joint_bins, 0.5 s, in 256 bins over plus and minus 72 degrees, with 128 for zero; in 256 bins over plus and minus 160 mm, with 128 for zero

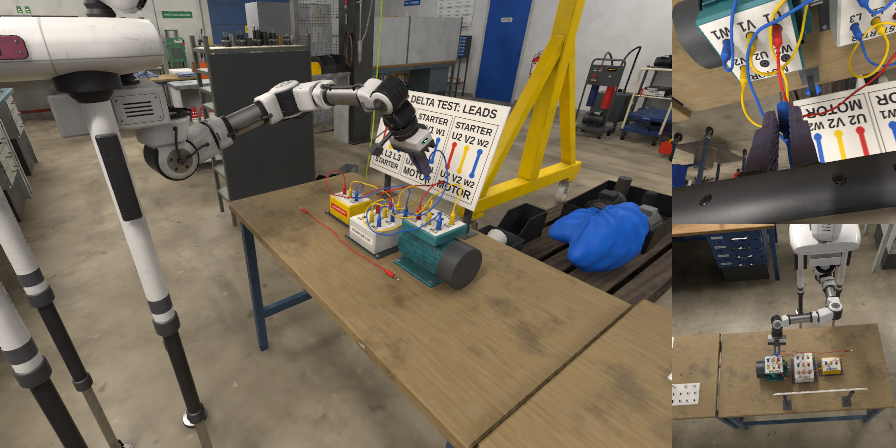R joints -9 105 84 92 -75 -87 -80, 775 -348 292, 52 -8 -85, 7 100 -6, 12. Torso joints 677. Base. Camera 96 -963 610, 49 74 -47, 83 -55 -1

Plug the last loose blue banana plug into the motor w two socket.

129 123 134 123 136 135 135 0 128 128 128 128
